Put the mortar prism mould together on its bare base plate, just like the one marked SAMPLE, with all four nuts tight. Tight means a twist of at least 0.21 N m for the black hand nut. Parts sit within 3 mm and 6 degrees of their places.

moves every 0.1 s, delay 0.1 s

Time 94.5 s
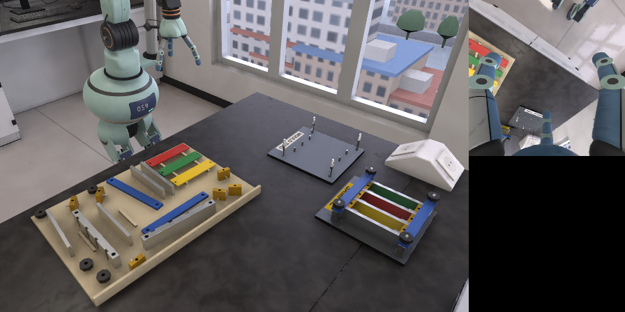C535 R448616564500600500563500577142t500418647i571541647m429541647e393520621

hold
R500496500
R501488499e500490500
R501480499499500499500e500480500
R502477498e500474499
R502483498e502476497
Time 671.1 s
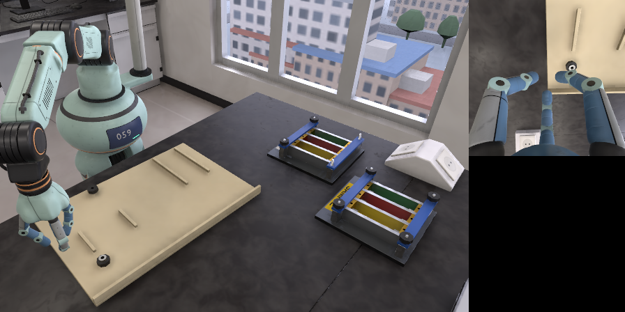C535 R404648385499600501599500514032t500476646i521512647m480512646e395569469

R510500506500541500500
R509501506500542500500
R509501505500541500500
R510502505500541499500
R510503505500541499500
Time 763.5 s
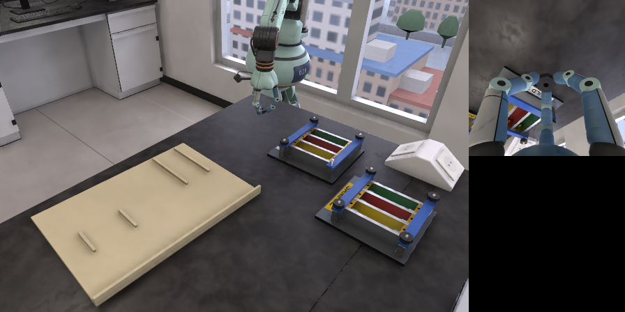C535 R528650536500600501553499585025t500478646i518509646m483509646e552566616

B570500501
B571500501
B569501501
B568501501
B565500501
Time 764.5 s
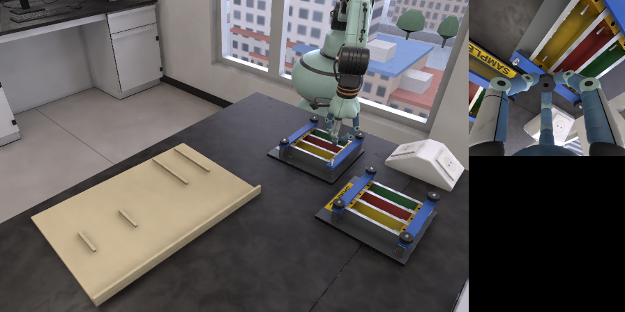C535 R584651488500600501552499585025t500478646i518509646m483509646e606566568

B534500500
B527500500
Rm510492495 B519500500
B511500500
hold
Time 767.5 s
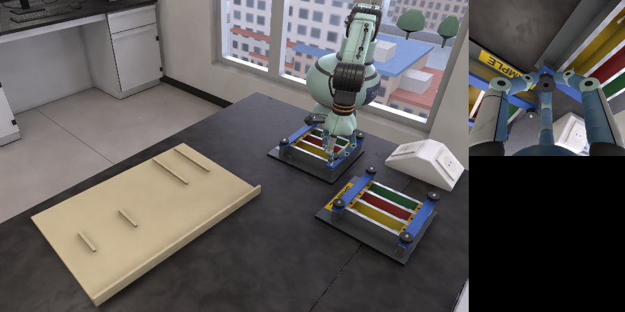C535 R576656475500600501556500583025t500478646i518509646m482509646e608582555

R500504500
hold
hold
hold
R500502500
R500505500
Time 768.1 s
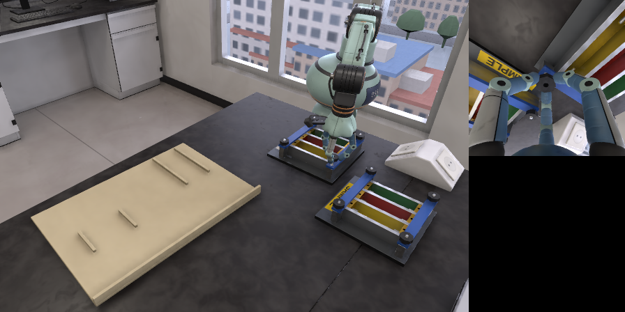C535 R576658475500600500556500583025t500478646i518509646m482509646e608583555

R499506500
R499505500
R500504500
hold
R499501500
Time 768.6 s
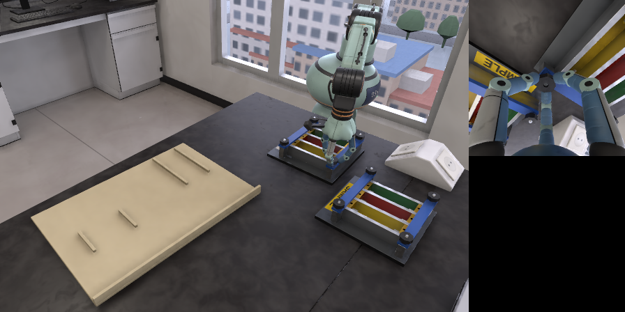C535 R576660475500600501556499583025t500478646i518509646m482509646e608584554

hold
hold
R499500500
R498499500500504500500
R498500500500523500500
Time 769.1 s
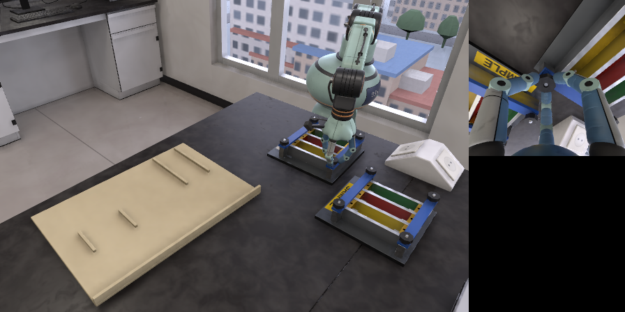C535 R576660475500600501557499582025t500478645i518509646m482509646e608584554

R499500500500544500500
R499500500500553500500
R498500500500556500500
R498500500500555500500
R498500501500556500500
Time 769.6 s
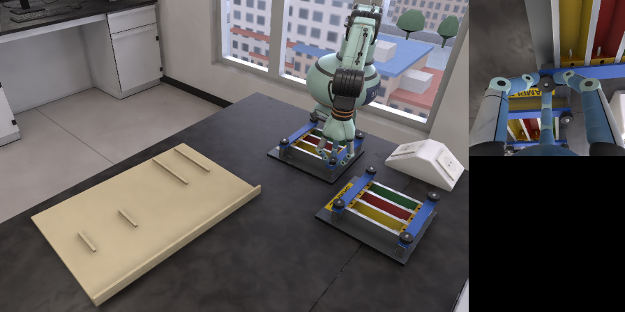C535 R576660475500600500599500512025t500479645i518510646m482510646e608585554

R498500501500556500500
R498500501501556500500
R499500501501555500500
R499500501500556500500
R499500501500555500500
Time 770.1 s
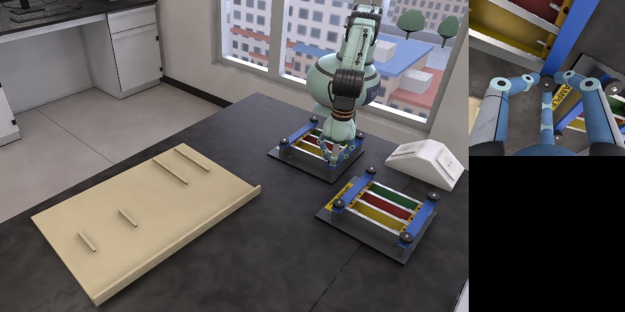C535 R576660474500600500560500420026t500479645i518510646m482510646e607586554

R499500501500555500500
R499500501500556500500
R500500502500556500500
R500500501500556500500
R500500501500556499500
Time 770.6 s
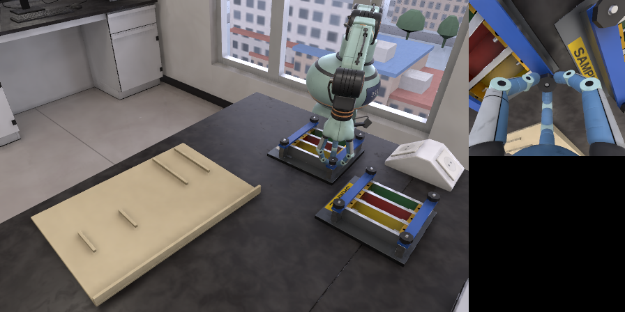C535 R576660475500600500461500408026t500479645i519510646m483511646e608584554

R500500501500555499500
R500500501500555500500
R500500500500555500500
R500500500500555500500
R500500500500556500500
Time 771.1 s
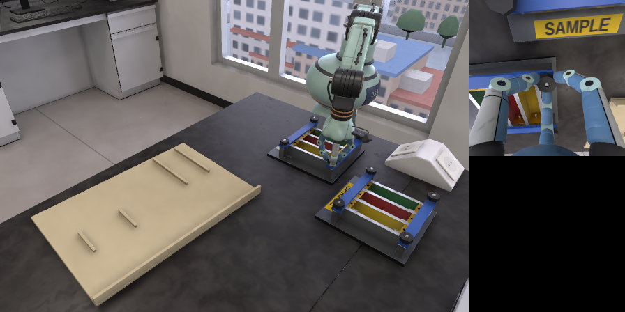C535 R576660475500600500401500488025t500479645i519509646m483510646e607585554

R500500500500555500500
R500500500500555500500i489494495m508490495
R500500500500554500500
R500500499500554500500
R500500500500555500500
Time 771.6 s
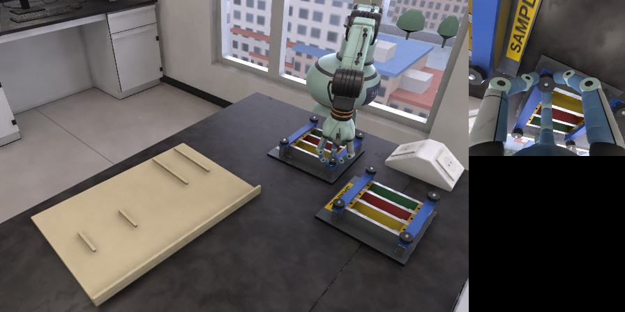C535 R576660475500600501439500579025t500479645i518509646m482509646e607585554

R500500500500556500500
R499500500500551500500t500508497i493494497m508493496
R499500500500532500500t500503499i498498499m503498499
R499500500500511500500t500499500i501501500m499501500
Rt500497500i503502500m497501500
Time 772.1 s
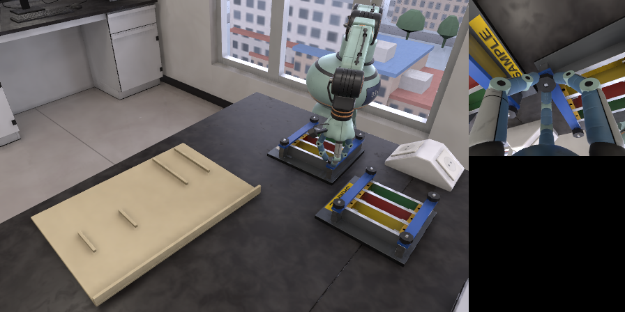C535 R576660475501600501515499599027t500478646i518510646m482510647e607585554

Rt500496500i504502500m497501500
hold
Rt500499500i502501500
Rt500501500
Rt500499500i501501500m498502500
hold
Rt500498501i502501501m498502500
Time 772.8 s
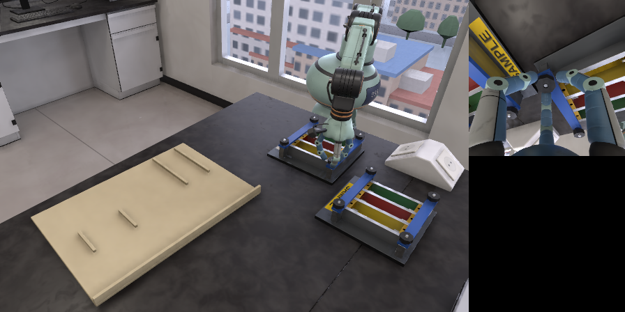C535 R576660475500600501515499599035t500475646i522512646m478512647e607585554

hold
Ri501501500
hold
hold
R501500499
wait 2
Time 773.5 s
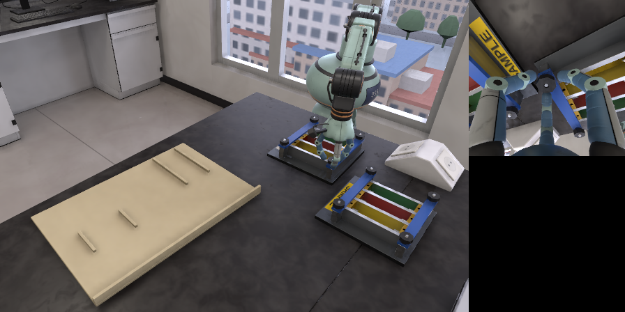C535 R576660475500600501515499599039t500473647i524514646m476514647e607585554

hold
R500500500500477500500
R500500500500454500500
R500500500500446500500
R500500500500445500500
R500500500500444500500
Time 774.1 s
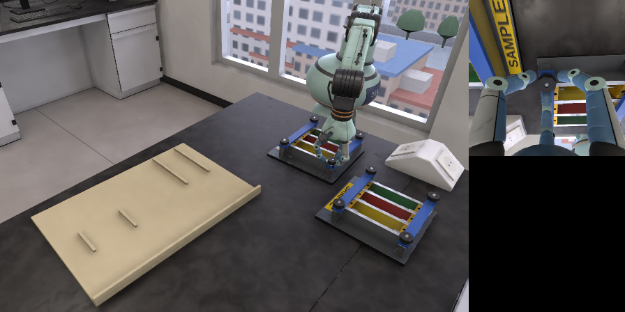C535 R576660475500600501462499592039t500473647i524514646m476514647e607586554

R500500500500445500500
R500500500500446500500
R500500500500446500500
R500500500500446500500
R500500500500445499500
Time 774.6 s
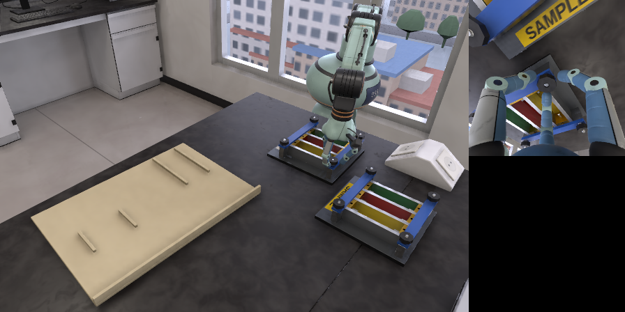C535 R576660475500600501401500513039t500473647i524514646m476514647e608585554

R500500500500445499500
R500500500500445500500
R500500500500445500500
R500500500500445500500
R500500500500445500500
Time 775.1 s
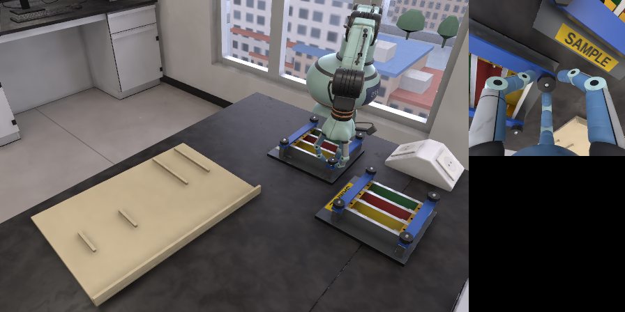C535 R576660475500600501439501421039t500473647i524514646m476514647e607586554

R500500500500445500500
R500500501500445500500
R500500501500446500500
R500500500500445500500
R500500499500445500500
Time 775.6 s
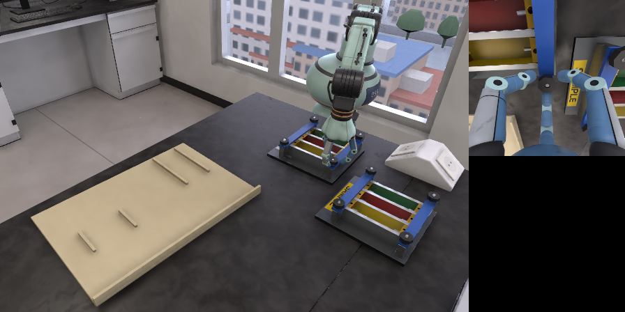C535 R576660475500600501537500407039t500473647i524514646m476514647e607585554

R500500500500445500500
R500500500500446500500
R500500500500445500500
R500500500500445500500
R500500500500445500500
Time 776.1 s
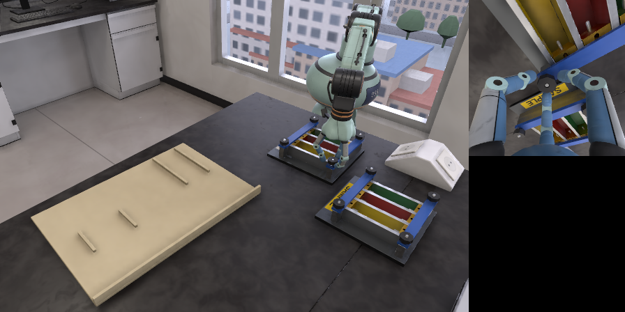C535 R576660475501600501599500485039t500473647i524514646m476514647e607586554

R500500500500445500500t500505500i496498500m505498500
R500500500499445500500
R500500500499449500500t500505500i496498500m505497500
R500500500500468500500t500505500i496498500m505497500
R500500500500489500500t500503500i496498500m504497500
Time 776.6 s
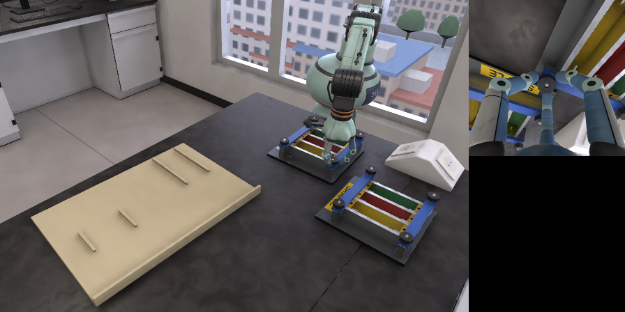C535 R576660475501600500564499577031t500477647i521512646m480512647e607585554

R500500500500498500500t500500499i496498500m500500499
Rt500503499i499499500m503498499
Rt500507497i495496497m509495496
R501501500500504500500t500511496i491495495m513493494
R501500500500524500500
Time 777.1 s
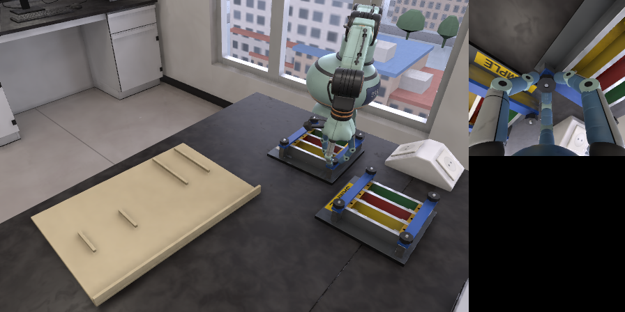C535 R576660475501600501556499583027t500478647i518511647m481510647e607586554

R500500500500544500500i491495496
R500500500500553500500i490496496
R500500500500554500500t500510496i488495495m512491494
R500500500500555500500t500511495i486495494m513490493
R500500500500555500500t500512495m513489493
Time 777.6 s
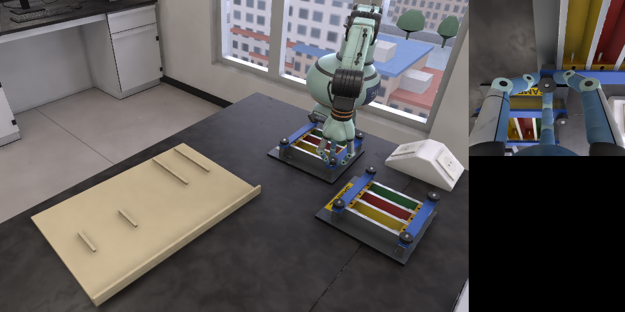C535 R576661475500600500598500522026t500479646i519509646m483511646e607585554

R500500500500555500500
R500500500500556500500
R500500500500555500500
R500500500500554500500
R500500500500554500500
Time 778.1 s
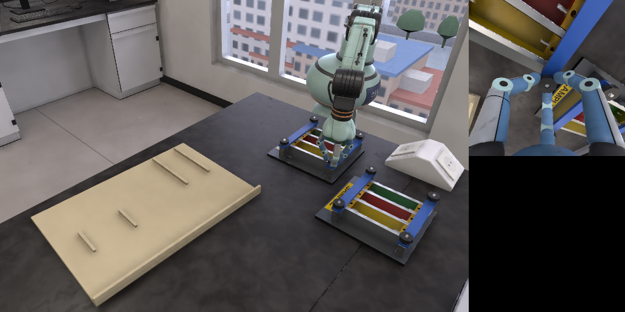C535 R576661475500600500567500426025t500480646i518510646m482511647e608585554

R500500500500555499500
R500500500500555499500
R500500500500555500500i485495494m513489493
R500500500500556500500
R499500500500555500500
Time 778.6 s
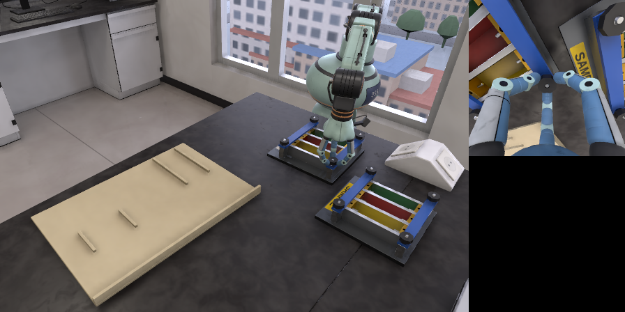C535 R576661475500600500471501404025t500480646i518510646m482511647e608585554

R499500500500555500500
R499500500500555500500
R499500500500554500500
R499500501500555500500
R499500501500555500500
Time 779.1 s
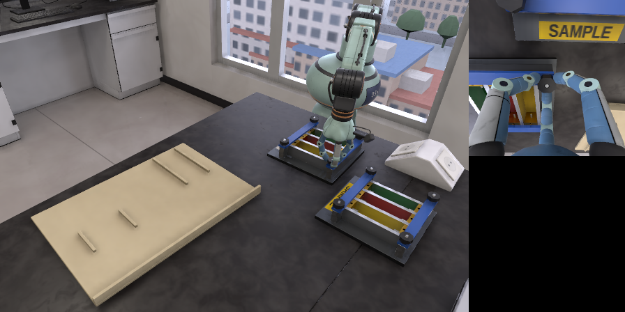C535 R576661474500600500403500478025t500480646i517510646m482510647e608586554

R499500501500555500500
R500500501500554500500
R500500501500555500500
R500500501500555500500
R500500501500555500500
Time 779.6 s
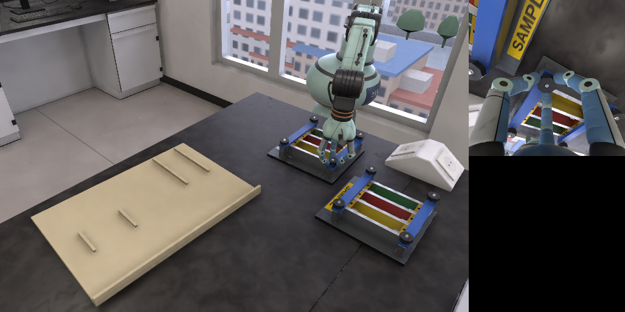C535 R576661474500600500431500573025t500480646i517510646m482510647e608585554

R500500501500555500500
R500500501500551500500t500508497i489496495m511492495
R500500501500532500500t500503499i496499499m504497499
R501500500500512500500t500499500i501501500m499501500
R501500500t500497500i503502500m497502500
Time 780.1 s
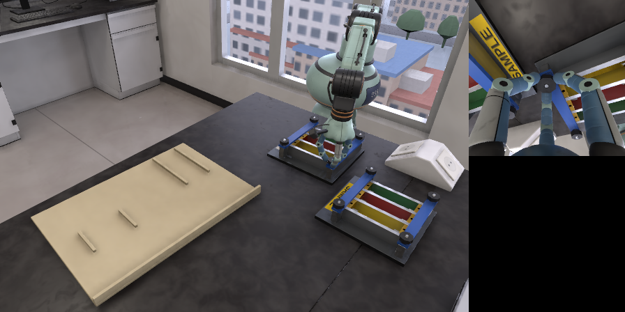C535 R576661475500600500513500599026t500479647i518510646m481510647e608585554

Rt500495500i504503500m496502500
Rt500494500i505504500m494503500
R500500500m496502500
Rt500498500i502501500
Ri501500500
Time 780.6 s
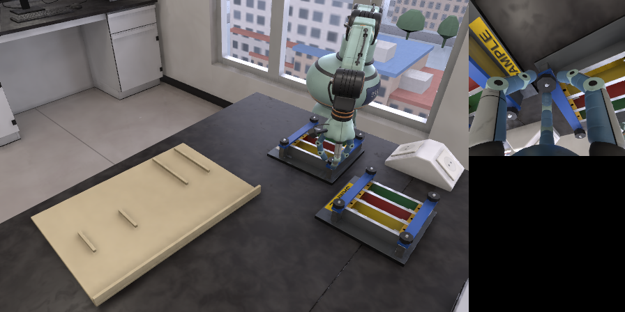C535 R576661475500600500515500599039t500472647i523514647m476514647e608585554

hold
hold
R500500500500477500500
R500500500500454500500
R500500500500446500500
R500500500500445500500
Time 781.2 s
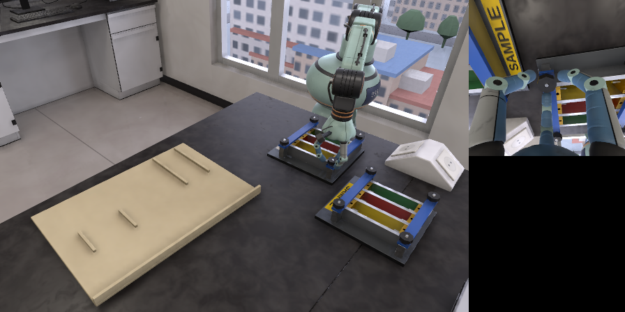C535 R576661475500600500472500596041t500472647i524514647m475514647e608585554

R500500500500444500500
R500500500500445500500
R500500500500445500500
R500500500500445500500
R500500500500445500500
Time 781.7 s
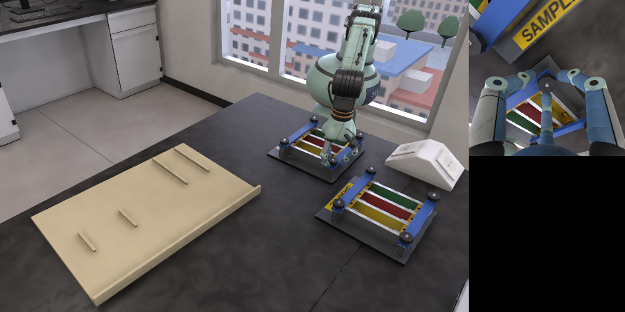C535 R576661475500600500403500523041t500472647i524514647m475514647e608585554

R500500500500445500500
R500500500500445500500
R500500500500446500500
R500500500500445500500
R500500500500445500500
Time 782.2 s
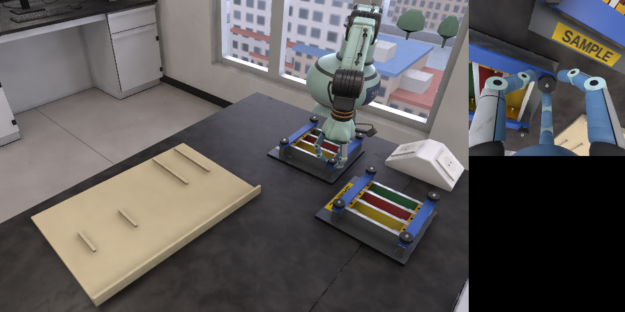C535 R576661475500600500431500428041t500472647i524514647m475514647e608585554

R500500500500445500500
R500500500500446500500
R500500500500446500500
R500500500500445501500
R500500501500446501500
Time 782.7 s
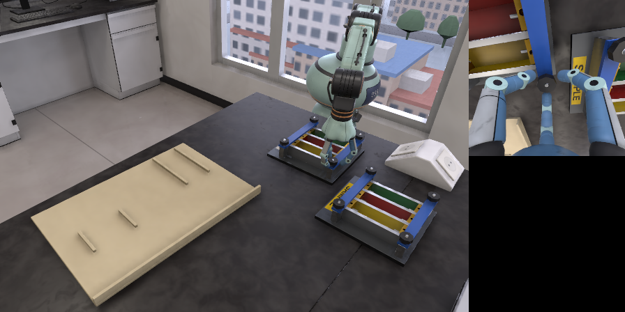C535 R576661475501600500527500404041t500472647i524514647m475514647e607585554

R500500500500445500500
R500500500500445500500
R500500500500445500500
R500500500500445500500
R500500500500445500500
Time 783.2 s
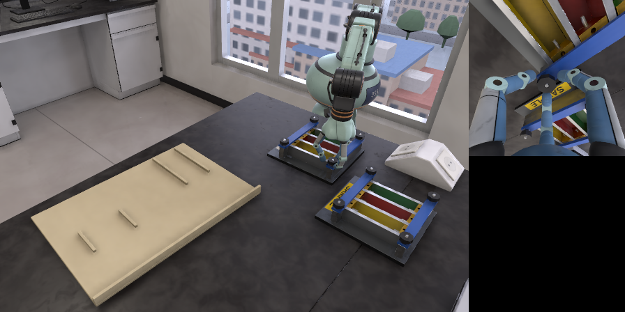C535 R576661475501600500597499475041t500472647i524514647m475514647e607585554

R500500500500445500500
R500500500500445501500t500506500i496498500m505497500
R500501500500445501500
R500500500500449500500t500506500i496498500m505497500
R500500500500468500500t500506500i495497500m506497500
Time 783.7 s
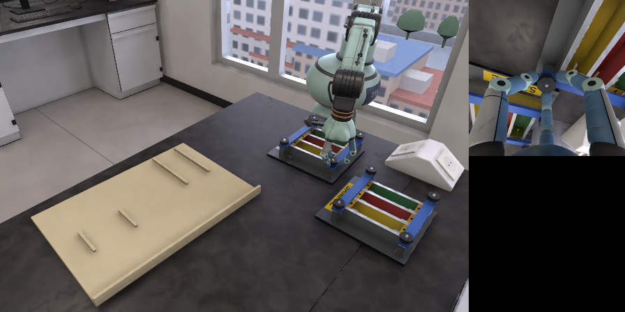C535 R576661475500600501571500571032t500477647i521512647m479512647e608585554

R500500500500488500500t500501499m506497499
Ri495497500m501500499
Rt500505498i497498498m505498497
R500500500500505500500t500510497i492495496m510495495
R500500500500524500500t500511497i490494495m513494495
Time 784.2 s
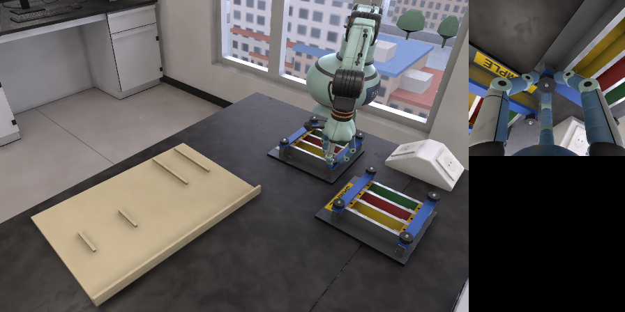C535 R576661475500600501557499582027t500479647i518510647m480510647e608585554

R500500501500543500500
R500500501500552500500t500510496i489494495m512493495
R500500501500555500500t500511496i487494494m513492494
R500500501500556500500t500512495i486493493m514491493
R500500501500555500500i485493493m515491493
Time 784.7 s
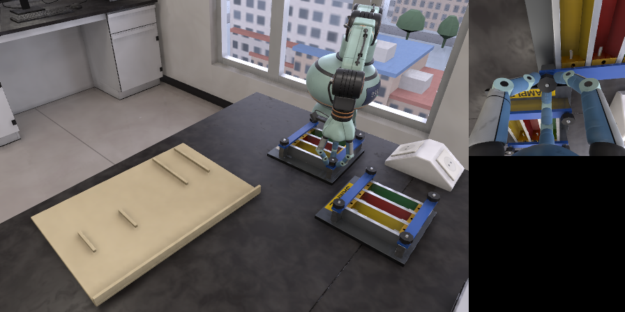C535 R576661475500600500599500511025t500480647i518510647m482510647e608585554

R500500501500555499500t500512495
R500500500500555499500i486492493
R500500500500556500500
R501500500500555500500
R501500500500555500500
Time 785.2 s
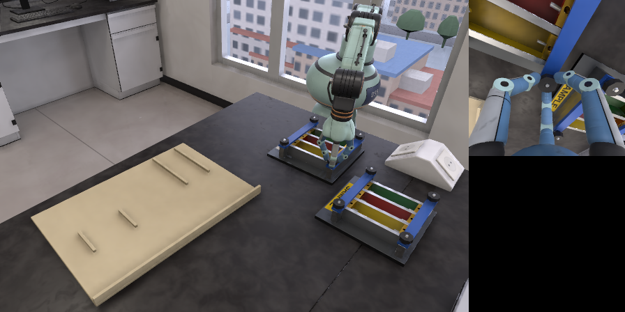C535 R576661475500600500559500419025t500480647i518510647m482510647e607585554

R500500500500555500500
R500500500500554500500
R500500500500554499500
R500500500500555499500
R500500500500555500500
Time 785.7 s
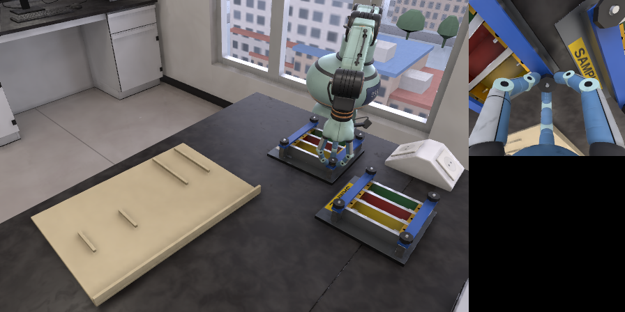C535 R576661475501600501461501408025t500480647i518510647m482510647e607586554

R500500500500555500500
R500500500500555500500
R500500500500555500500
R500500500500555500500
R500500500500555500500
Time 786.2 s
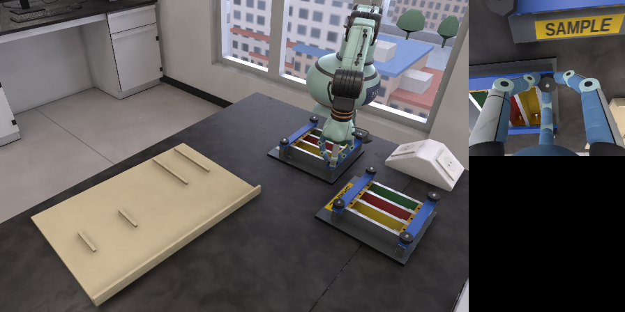C535 R576661475501600501401501488025t500480647i518510647m482510647e607585554

R499500500500555500500
R499500500500555500500
R499500500500555501500
R499500500500555501500
R499500500500555500500
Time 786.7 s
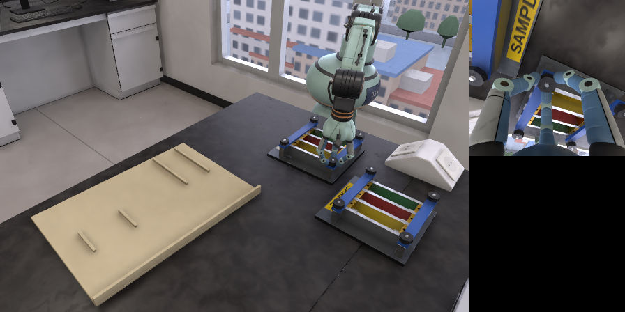C535 R576661475500600501439500579025t500480647i518510647m482510647e608585554

R499500500500555500500i484493492
R499500500500551500500t500509496i488495494m511493495
R499500501500531500500t500503499i496498499m504498499
R500500501500512500500t500499500i501500500m499501500
Rt500497500i503501500m498502500
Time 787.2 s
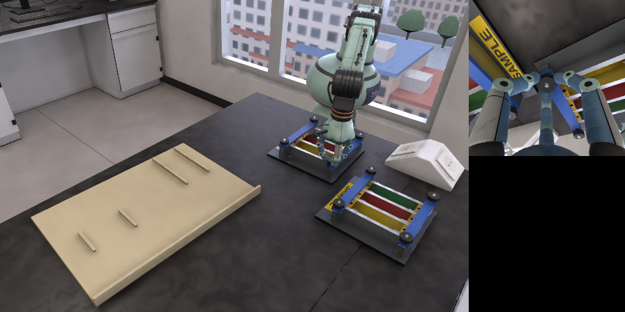C535 R576661475500600500515500599027t500479647i518510647m481510648e607585554

Rt500496500i505503500m496503500
Rt500493499i507504500m494504499
Ri504503500m496503499
Rt500497500
hold
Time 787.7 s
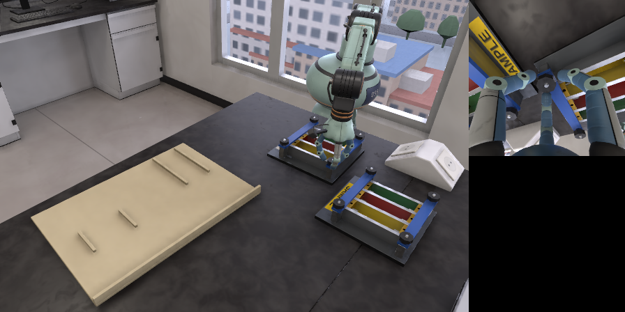C535 R576661475500600500515500599041t500471647i525514647m476514647e607585554

Rt500501500i499500500
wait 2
R500500500500477500500
R500500500500454500500
R500500500500446500500
R500500500500445500500
R499500500500445500500
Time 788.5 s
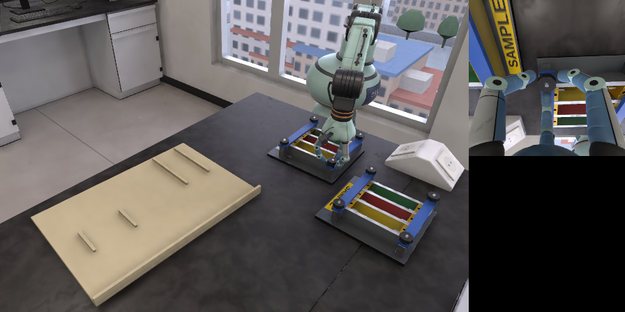C535 R576661475500600500461500592040t500472647i524514647m475514647e608585554

R500500500500445500500
R500501500500445500500
R500501500500446500500
R500500500500446500500
R500500500500445500500
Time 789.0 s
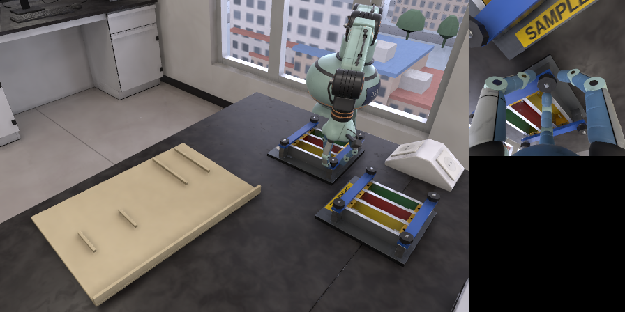C535 R576661475500600500401500513040t500472647i524514647m475514647e607585554

R500500500500446500500
R500500500500445500500
R500500500500444500500
R500500500500446500500
R500500500500445500500
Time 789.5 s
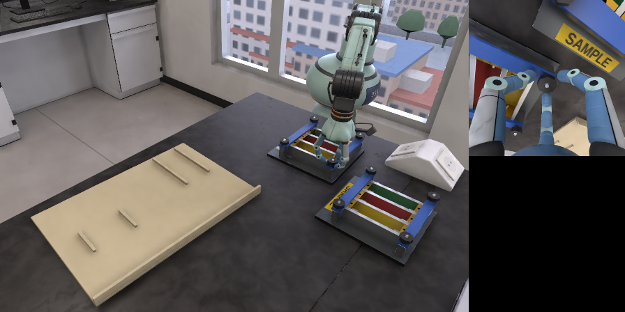C535 R576661475500600500439500421040t500472647i524514647m475514647e608585554

R500500500500445500500
R500500500500445500500
R500500500500446500500
R500500500500446500500
R500500500500445500500
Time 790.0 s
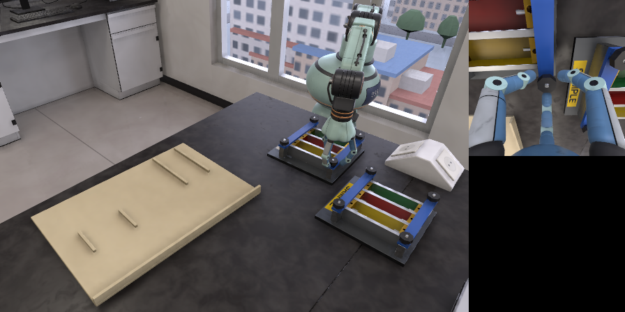C535 R576661475501600500537500407040t500472647i524514647m475514647e607585554

R500500500500445501500
R500500501500445501500
R500500500500445500500
R500500500500446500500
R500500500500446500500
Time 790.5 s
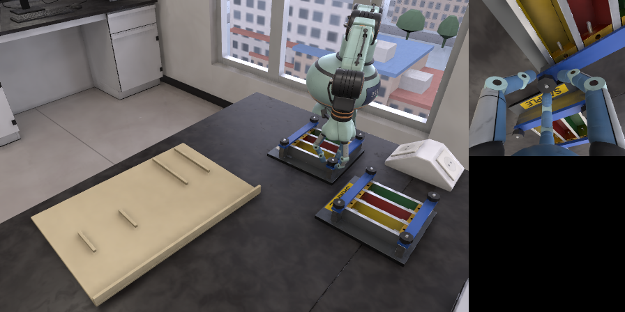C535 R576661475500600500599500486040t500472647i524514647m475514647e607585554

R500500500500445500500t500505500i495497500m504498500
R500500500500445500500
R500500500500450500500t500505500i495497500m504498500
R500500500500468500500t500505500i495497500m504498500
Rt500505500i495497500m504498500
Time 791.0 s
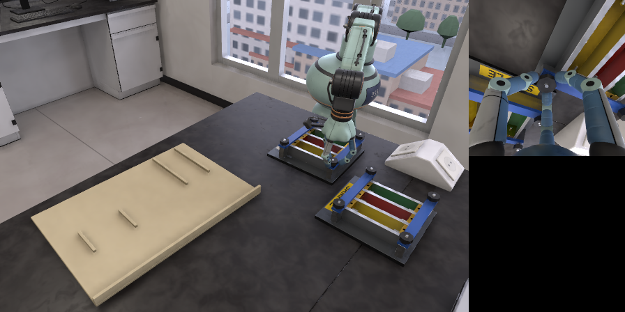C535 R576661475500600501564499577031t500477647i520511647m479512647e607586554

Rt500501500i500499500m504497500
Rt500502499i497498498m501499499
R500501500500504500500t500506497i492494496m506496497
R500501500500523500500t500510496i488492494m510494495
R500500500500544500500
